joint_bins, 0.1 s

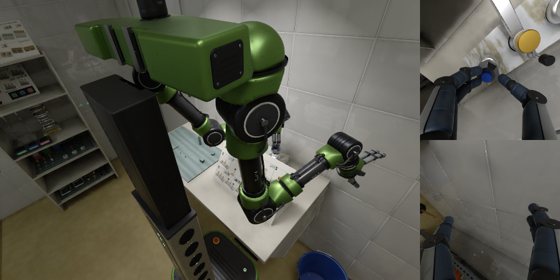R joints 24 -1 120 -6 -99 -5, 539 -437 294, 78 -37 -50, 51 -9 86, 126, tips 0 -75 146, 12 74 147, -12 74 147. L joints -29 25 74 -35 -86 -109, 593 0 172, -3 -4 -100, 72 69 -5, 28, tips 0 23 145, 12 -22 147, -12 -22 147. Torso joints 770. Base. Camera -224 -472 939, 48 63 -61, 73 -67 -12

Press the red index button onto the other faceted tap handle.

128 128 128 128 128 128 255 128 128 128 128 128 128 128 128 128 134 120 139 128 126 125 65 128 128 128 128 128 128 128 128 128 128 128 128 128
